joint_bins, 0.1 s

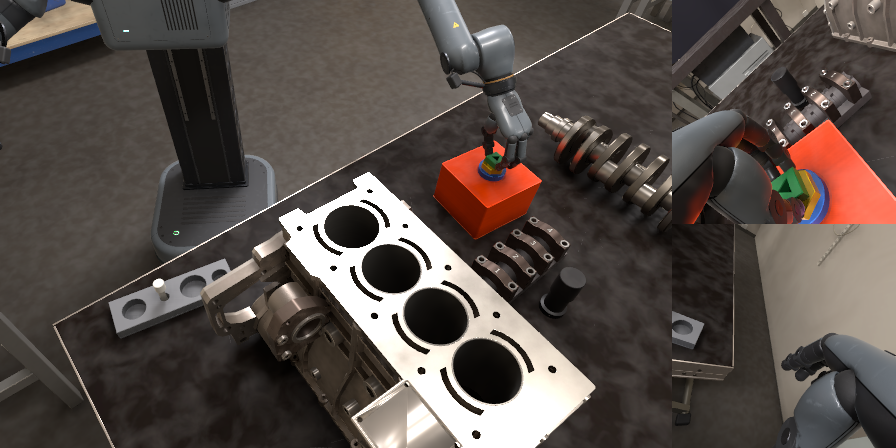R joints 28 55 -10 129 47 -98 44, 542 -251 947, 0 0 -100, 100 0 0, 96, tips 17 -13 122, 29 106 123, 6 107 125, -18 107 121. L joints 37 113 -66 88 102 -29 19, 477 702 850, 1 1 -100, -90 -44 -1, 24, tips 16 -27 123, 25 -67 125, 6 -67 125, -14 -42 56. Torso joints 522. Camera 1214 274 1568, -63 8 -77, 10 100 3

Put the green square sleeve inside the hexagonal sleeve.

128 128 128 128 128 128 128 255 128 128 128 128 128 128 128 128 128 128 128 128 128 128 128 128 128 128 128 26 128 133 131 128 125 129 128 125 130 128 128 128 128
